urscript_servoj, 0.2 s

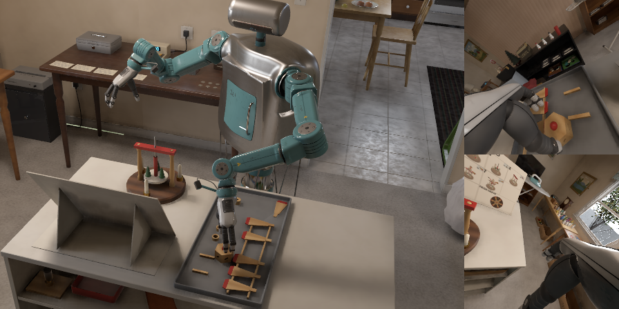R joints 41 44 -16 121 43 -101 33, 484 -295 231, 0 0 -100, 100 0 0, 96, tips 15 -12 123, 21 106 124, 4 106 125. L joints 88 62 -107 96 47 -81 116, 489 460 80, 0 0 -100, -35 -94 0, 72, tips 15 -3 124, 21 -91 125, 4 -90 125. Torso joints 355. Base. Camera 1205 1465 1157, -50 -69 -53, -83 56 6
servoj([0.7233, 0.7679, -0.2817, 2.1177, 0.7435, -1.7702, 0.5730]) # right
rq_move(0) # right
set_thumb([0.015, -0.012, 0.123]) # right
set_index([0.021, 0.106, 0.124]) # right
set_middle([0.004, 0.106, 0.125]) # right
servoj([1.5317, 1.0840, -1.8641, 1.6816, 0.8285, -1.4127, 2.0237]) # left
rq_move(63) # left
set_thumb([0.015, -0.003, 0.124]) # left
set_index([0.021, -0.091, 0.125]) # left
set_middle([0.004, -0.090, 0.125]) # left
set_torso([0.355])
set_base([0.000, 0.000, 0.0000])

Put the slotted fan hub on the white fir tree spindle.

servoj([1.4781, 1.0583, -1.8703, 1.6437, 0.8020, -1.3732, 2.0574]) # left
rq_move(62) # left
